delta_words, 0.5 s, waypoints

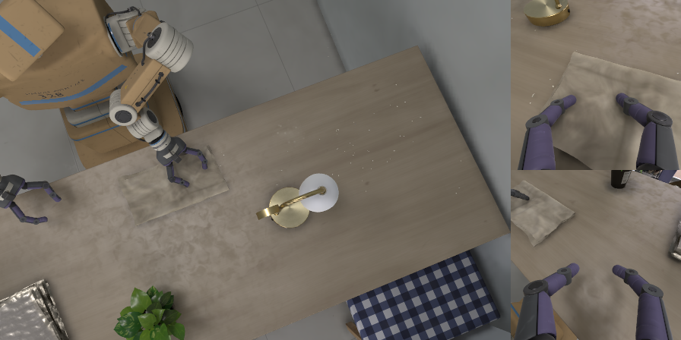R -593 1101 74, 62 70 -36, -51 0 -86, 50, tips 0 -33 146, 0 33 146. L -188 1173 185, 51 70 -50, -70 1 -71, 60, tips 0 39 145, 0 -38 147. Camera 1937, 0 99 17, 100 0 0

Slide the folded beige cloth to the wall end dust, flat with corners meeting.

R right 0 tipaway 0 open 1t500500500i500500500 L right 19 down 3 away 9 tipaway 0t500500501i500500500
